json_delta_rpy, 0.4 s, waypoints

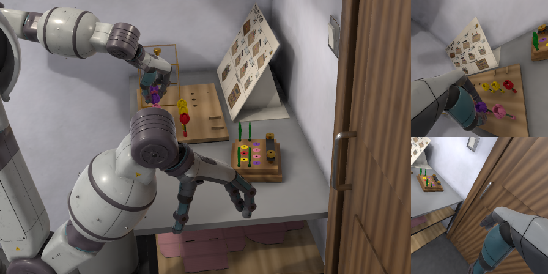R 419 -406 258, 0 0 -100, 100 0 0, 119, tips 21 -13 152, 30 130 154, 6 130 155. L 605 397 139, -6 19 -98, -95 -32 -1, 12, tips 21 -33 153, 24 -77 155, 9 -55 87. Base. Camera -42 -1424 1068, 36 80 -49, 90 -42 -3

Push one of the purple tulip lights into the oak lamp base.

{"right": {"position": {"x": -0.2, "y": -0.1, "z": -0.1}}, "left": {"position": {"x": 22.3, "y": -27.2, "z": 68.6}, "rotation": {"roll": 0.0, "pitch": 0.1, "yaw": -0.4}, "grip": 0.00, "thumb": {"thumb_x": 1.0, "thumb_y": -9.8, "thumb_z": -2.0}, "index": {"index_x": 1.2, "index_y": 8.7, "index_z": -2.1}, "middle": {"middle_x": 0.0, "middle_y": 0.0, "middle_z": -5.8}}, "base": {"forward": -0.1, "left": -0.1, "turn_left": 0.0}}
